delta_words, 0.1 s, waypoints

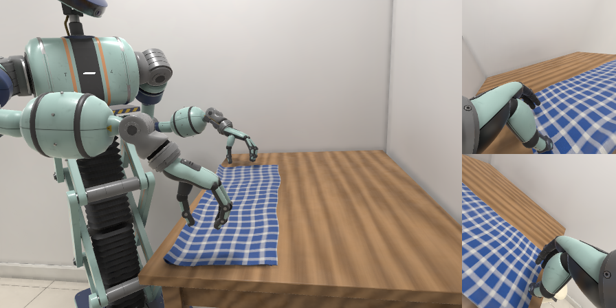R -75 283 590, -1 100 -1, 100 1 -3, 39, tips 15 20 124, 21 74 126, 4 74 125, -12 74 121. L 12 326 1170, -1 91 -42, -95 13 29, 70, tips 15 -4 124, 21 -89 126, 4 -89 125, -13 -90 122. Camera 1117, -2 25 97, 100 8 0

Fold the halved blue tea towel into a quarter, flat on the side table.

R right 0 cw 1 open 1t500500500i500500500m501501500 L right 7 down 2 away 4 tipnear 1 ccw 3 tipleft 1 open 1t500500500i500500500m500500500r500500500
